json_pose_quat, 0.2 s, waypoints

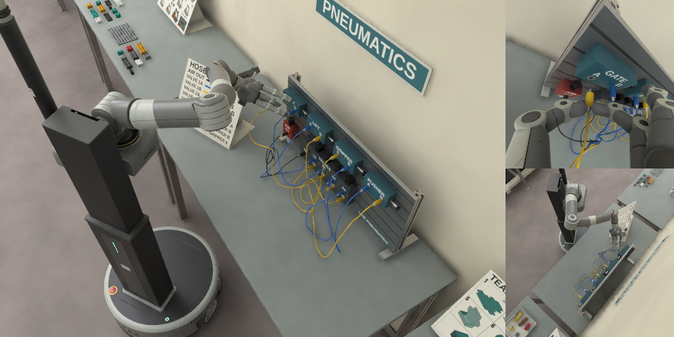R 538 -385 276, 34 -71 -61, -42 -70 58, 6, tips 0 -16 159, 30 98 175, 0 13 161, -30 97 175. Base. Camera -719 -960 1515, 57 31 -76, 46 -89 -2
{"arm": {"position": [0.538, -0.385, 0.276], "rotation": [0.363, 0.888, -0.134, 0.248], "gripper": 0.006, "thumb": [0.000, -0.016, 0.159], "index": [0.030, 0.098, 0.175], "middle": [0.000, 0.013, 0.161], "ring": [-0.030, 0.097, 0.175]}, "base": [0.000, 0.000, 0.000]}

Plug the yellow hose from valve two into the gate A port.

{"arm": {"position": [0.541, -0.388, 0.276], "rotation": [0.362, 0.888, -0.135, 0.251], "gripper": 0.000, "thumb": [0.000, 0.003, 0.146], "index": [0.030, 0.094, 0.177], "middle": [0.000, -0.016, 0.141], "ring": [-0.030, 0.094, 0.177]}}
